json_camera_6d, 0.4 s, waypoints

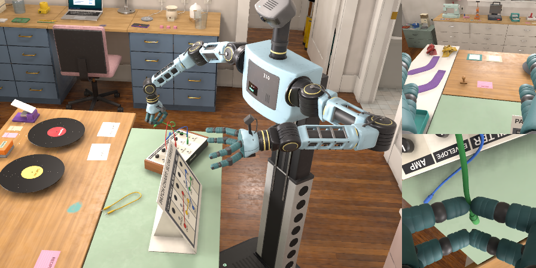R -224 -54 2357, 14 83 54, -72 46 -52, 0, tips 19 -7 110, 19 9 109, -19 6 110, -19 -6 110. L 34 39 1311, -99 14 2, -6 -55 84, 112, tips 19 66 131, 19 -66 131, -19 -66 131, -19 66 131. Base. Camera 1374, 2 -84 -54
{"right": {"position": [-0.224, -0.054, 2.357], "rotation": [0.678, 0.317, -0.663, -0.722, 0.461, -0.517], "gripper": 0.000, "thumb": [0.019, -0.007, 0.110], "index": [0.019, 0.009, 0.109], "middle": [-0.019, 0.006, 0.110], "ring": [-0.019, -0.006, 0.110]}, "left": {"position": [0.034, 0.039, 1.311], "rotation": [-0.127, -0.827, -0.548, -0.056, -0.545, 0.836], "gripper": 0.112, "thumb": [0.019, 0.066, 0.131], "index": [0.019, -0.066, 0.131], "middle": [-0.019, -0.066, 0.131], "ring": [-0.019, 0.066, 0.131]}, "base": [0.000, 0.000, 0.000]}

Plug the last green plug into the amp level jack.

{"right": {"position": [-0.224, -0.054, 2.357], "rotation": [0.676, 0.325, -0.662, -0.724, 0.461, -0.513], "gripper": 0.001, "thumb": [0.019, -0.003, 0.107], "index": [0.019, 0.002, 0.105], "middle": [-0.019, -0.001, 0.105], "ring": [-0.019, 0.001, 0.105]}, "left": {"position": [0.034, 0.039, 1.311], "rotation": [-0.127, -0.826, -0.550, -0.056, -0.547, 0.835], "gripper": 0.112, "thumb": [0.019, 0.066, 0.131], "index": [0.019, -0.066, 0.131], "middle": [-0.019, -0.066, 0.131], "ring": [-0.019, 0.066, 0.131]}, "base": [0.000, 0.000, 0.000]}
